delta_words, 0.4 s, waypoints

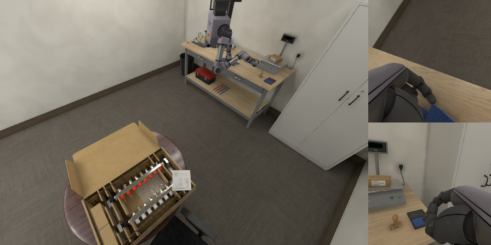R 799 890 1677, 21 83 51, 98 -20 -9, 0, tips 33 78 94, 26 110 121, 5 40 64, -11 37 59, -27 36 54. L 660 1155 2260, 0 95 30, -17 -29 94, 20, tips 15 -22 124, 23 -71 125, 5 -43 74, -11 -40 66, -27 -38 59. Base. Camera 1338, 1 75 66, 100 -1 0

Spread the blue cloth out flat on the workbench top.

R right 0t500501501i500501500m500500499r500500500l500500500 L left 2 away 4 close 8t500494500i500504500m500500499r500500500l500500500 B500500500
